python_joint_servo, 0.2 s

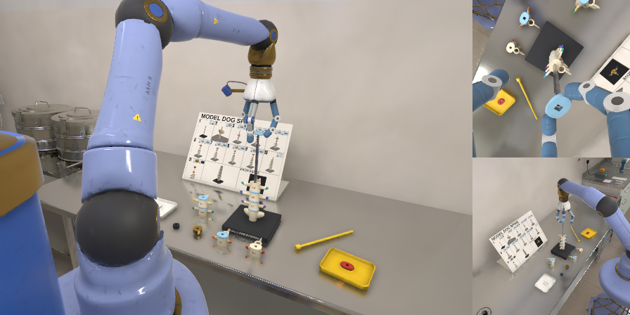R joints -16 33 -60 78 28 84 -26, 516 -177 311, 0 0 -100, 96 -27 0, 59, tips 0 -60 147, 23 12 146, -24 11 147. Torso joints 530. Base. Camera -270 -190 525, 93 8 -35, 10 -99 4
arm.servo_j([-0.284, 0.580, -1.040, 1.359, 0.495, 1.472, -0.454])
arm.gripper.move(0.059)
arm.move_thumb(0.000, -0.060, 0.147)
arm.move_index(0.023, 0.012, 0.146)
arm.move_middle(-0.024, 0.011, 0.147)
torso.move(0.530)
base.move(0.000, 0.000, 0.000)

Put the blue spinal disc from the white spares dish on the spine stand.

arm.servo_j([-0.288, 0.582, -1.035, 1.390, 0.496, 1.443, -0.461])
arm.gripper.move(0.043)
arm.move_thumb(0.000, -0.059, 0.147)
arm.move_index(0.019, 0.012, 0.145)
arm.move_middle(-0.020, 0.010, 0.146)
